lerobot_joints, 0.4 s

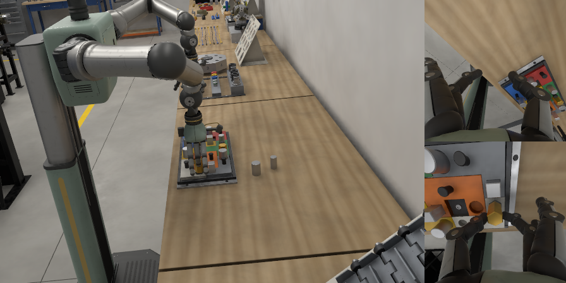R joints 97 39 -119 124 -67 -8 -99, 402 -180 79, 0 0 -100, 0 -100 0, 21, tips 0 -20 144, 23 78 145, 0 18 146, -23 78 145. L joints 115 63 -123 127 -75 3 -73, 409 316 164, 0 0 -100, 72 -70 0, 48, tips 0 34 145, 23 -101 131, 0 -32 146, -23 -102 129. Torso joints 819. Base. Camera 444 -1515 772, 1 91 -42, 99 -5 -9
{"right_j1.pos": 97.1, "right_j2.pos": 39.1, "right_j3.pos": -118.6, "right_j4.pos": 123.5, "right_j5.pos": -66.8, "right_j6.pos": -8.3, "right_j7.pos": -98.9, "right_grip.pos": 16, "right_thumb_x.pos": 0.0, "right_thumb_y.pos": -20.5, "right_thumb_z.pos": 144.0, "right_index_x.pos": 23.0, "right_index_y.pos": 77.8, "right_index_z.pos": 145.4, "right_middle_x.pos": 0.0, "right_middle_y.pos": 17.9, "right_middle_z.pos": 145.8, "right_ring_x.pos": -23.0, "right_ring_y.pos": 77.8, "right_ring_z.pos": 145.4, "left_j1.pos": 115.5, "left_j2.pos": 63.2, "left_j3.pos": -123.1, "left_j4.pos": 127.4, "left_j5.pos": -75.2, "left_j6.pos": 2.6, "left_j7.pos": -73.0, "left_grip.pos": 38, "left_thumb_x.pos": 0.0, "left_thumb_y.pos": 33.6, "left_thumb_z.pos": 145.1, "left_index_x.pos": 23.0, "left_index_y.pos": -100.7, "left_index_z.pos": 131.0, "left_middle_x.pos": 0.0, "left_middle_y.pos": -31.7, "left_middle_z.pos": 146.5, "left_ring_x.pos": -23.0, "left_ring_y.pos": -102.4, "left_ring_z.pos": 128.9, "t1.pos": 819.1, "forward.pos": 0.0, "left.pos": 0.0, "turn_left.pos": 0.0}

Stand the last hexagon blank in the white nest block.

{"right_j1.pos": 96.5, "right_j2.pos": 39.1, "right_j3.pos": -118.9, "right_j4.pos": 123.5, "right_j5.pos": -66.5, "right_j6.pos": -9.4, "right_j7.pos": -98.4, "right_grip.pos": 5, "right_thumb_x.pos": 0.0, "right_thumb_y.pos": -1.3, "right_thumb_z.pos": 135.6, "right_index_x.pos": 23.0, "right_index_y.pos": 77.7, "right_index_z.pos": 145.5, "right_middle_x.pos": 0.0, "right_middle_y.pos": -10.8, "right_middle_z.pos": 131.4, "right_ring_x.pos": -23.0, "right_ring_y.pos": 78.3, "right_ring_z.pos": 145.0, "left_j1.pos": 115.5, "left_j2.pos": 63.2, "left_j3.pos": -123.1, "left_j4.pos": 127.4, "left_j5.pos": -75.2, "left_j6.pos": 2.6, "left_j7.pos": -73.0, "left_grip.pos": 38, "left_thumb_x.pos": 0.0, "left_thumb_y.pos": 33.5, "left_thumb_z.pos": 145.2, "left_index_x.pos": 23.0, "left_index_y.pos": -103.6, "left_index_z.pos": 128.0, "left_middle_x.pos": 0.0, "left_middle_y.pos": -31.6, "left_middle_z.pos": 146.4, "left_ring_x.pos": -23.0, "left_ring_y.pos": -102.5, "left_ring_z.pos": 128.8, "t1.pos": 819.2, "forward.pos": 0.0, "left.pos": 0.0, "turn_left.pos": 0.0}
